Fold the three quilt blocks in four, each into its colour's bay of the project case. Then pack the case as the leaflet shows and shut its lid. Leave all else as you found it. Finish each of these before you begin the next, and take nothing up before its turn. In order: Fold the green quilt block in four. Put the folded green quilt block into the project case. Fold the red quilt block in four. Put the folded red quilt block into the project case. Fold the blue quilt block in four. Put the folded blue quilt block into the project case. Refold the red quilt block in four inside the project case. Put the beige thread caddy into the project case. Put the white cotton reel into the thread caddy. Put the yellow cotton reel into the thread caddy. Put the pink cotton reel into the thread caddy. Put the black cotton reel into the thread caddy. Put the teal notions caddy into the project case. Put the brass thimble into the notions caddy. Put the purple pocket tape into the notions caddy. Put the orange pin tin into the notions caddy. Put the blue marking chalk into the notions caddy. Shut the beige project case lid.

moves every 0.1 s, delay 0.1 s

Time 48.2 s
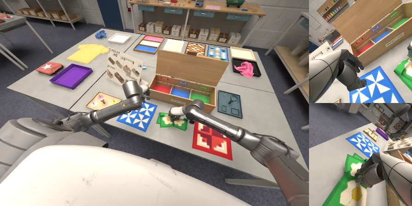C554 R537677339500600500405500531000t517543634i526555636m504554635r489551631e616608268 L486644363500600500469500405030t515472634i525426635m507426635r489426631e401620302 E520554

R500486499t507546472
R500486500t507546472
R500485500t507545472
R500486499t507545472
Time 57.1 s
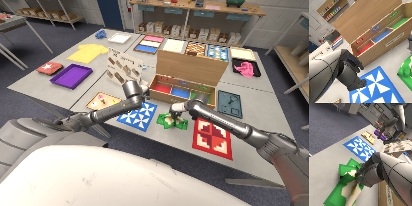C554 R537666340500600500405500531000t518545634i527556636m504554635r489551631e619604269 L486644363500600500469500405030t515472634i525426635m507426635r489426631e401620302 E520554

Rt506544473
Rt506544473
Rt506544473
Rt506544473
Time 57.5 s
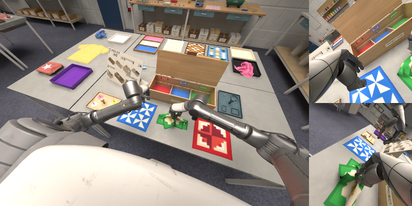C554 R537666340500600500405500531000t518545634i527556636m504554635r489551631e619604269 L486644363500600500469500405030t515472634i525426635m507426635r489426631e401620302 E520554

Rt506544473
Rt506544473
Rt506544473
Rt506544473
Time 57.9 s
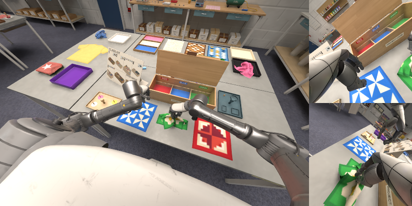C554 R537666340500600500405500531000t518545634i527556636m504554635r489551631e619604269 L486644363500600500469500405030t515472634i525426635m507426635r489426631e401620302 E520554

R500502498t506544473
R500506498t506544473
R500509497t506544473
R499511497t506544473
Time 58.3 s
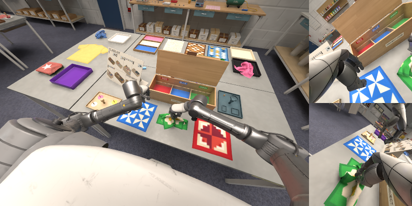C554 R537668339500600500405500531000t518545634i527556636m504554635r489551631e619605269 L486644363500600500469500405030t515472634i525426635m507426635r489426631e401620302 E520554

R499512496t506544473
R499512496t506544473
R500510497t506544473
R500507498t506544473
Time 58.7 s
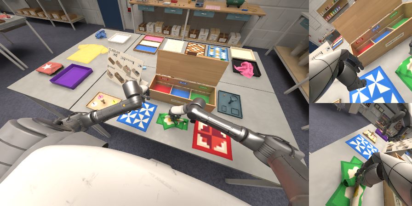C554 R536673338500600500405500531000t518545634i527556636m504554635r489551631e618607268 L486644363500600500469500405030t515472634i525426635m507426635r489426631e401620302 E520554

Rt506544473
Rt506544473
R500500499t506544473
Rt506544473
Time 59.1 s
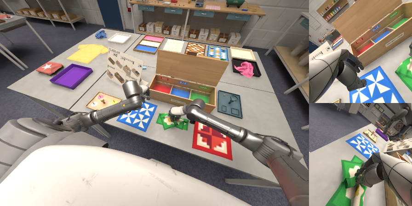C554 R536675338500600500405500531000t518545634i527556636m504554635r489551631e617608268 L486644363500600500469500405030t515472634i525426635m507426635r489426631e401620302 E520554

Rt506544473
Rt506544473
Rt506544473
Rt506544473
Rt506541476i492474487m501489494r500502500
Rt502522488i496489494m502500497r500509501
Rt498495498i498509499m502513500r500515500
Rt497483500i500517500m502516501r500516500
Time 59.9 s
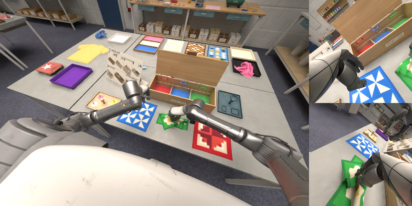C554 R536675338500600500405500531000t518545634i527557637m505555634r489554632e617608268 L486644363500600500469500405030t515472634i525426635m507426635r489426631e401620302 E520554

Rt496479502i499516499m501518502r500510499
Rt498486502i499510500m500509501r500509500
Rt499496500i499502499m500503500
Rm500499500
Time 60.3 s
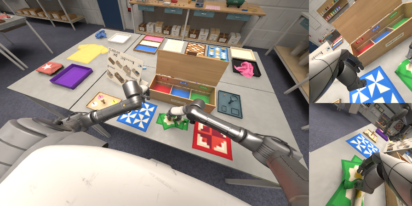C554 R536675338500600500405500531031t515527634i525575635m507575635r489571631e617608268 L486644363500600500469500405030t515472634i525426635m507426635r489426631e401620302 E520554

Ri500499500
hold
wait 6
R500489498500501500500 L503502496
R501478497500503500500 L506505493500501500500
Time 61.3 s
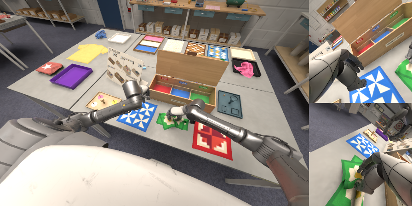C554 R536675338500600500405500531030t515527634i525574635m507574635r489574631e617608268 L486644363500600500469500405030t515472634i525426635m507426635r489426631e401620302 E520554

R502473497500505500500 L509507490500502500500
R504474496500506500500 L510508489500503500500
R504482496500510500500 L510508488
R504491496500514500500 L510508488500502500500e504504497
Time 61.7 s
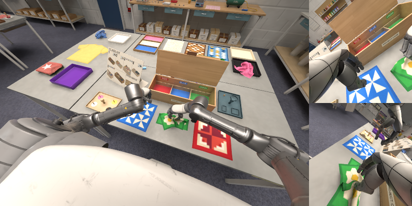C554 R537665337500600500407500537030t515527634i525574635m507574635r489575631e620606266 L489647359500600500466500406030t515472634i525426635m507426635r489426631e403622300 E520554

R505497495500516500500 L509508488e504503497
R506497494500516500500 L508507489500501500500
R507498494500516500500 L508508488500501500500
R507498494501517500500 L508508488500501500500
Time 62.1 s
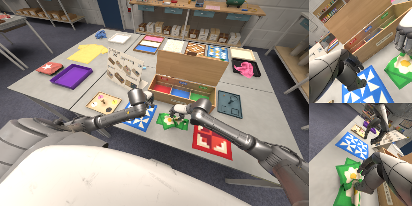C554 R539663336500600500418500557030t515527634i525574635m507574635r489575631e621611259 L493651355500600500464500407030t515472634i525426635m507426635r489426631e405625299 E520554

R508498494501517499500 L508507488500501500500
R507498493500516499500 L507507489500501500500
R508498492500516500500 L507507489500501500500
R509498492500517500500 L507506488500502500500
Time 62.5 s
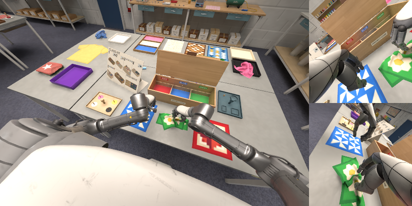C554 R543662334500600500435500576030t515527634i525574635m507574635r489575631e618618250 L496654350500600500463500407030t515472634i525426635m507426635r489426631e407627296 E520554

R510498492500517499500 L507505488
R510499491500516499500 L506506488500501500500
R512500491500516499500 L506506488500501500500
R512499490500516500500 L506505489500502499500
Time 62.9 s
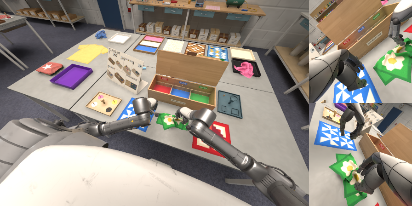C554 R547662331500600500456500590030t515527634i525574635m507574635r489575631e615624241 L499657346500600500461500408030t515472634i525426635m507426635r489426631e409629293 E520554

R513499490500517500500 L505505489
R513499490500517499500 L505505490500501500500
R513500489500516499500 L505504490
R514500489500516499500 L504504490500501500500
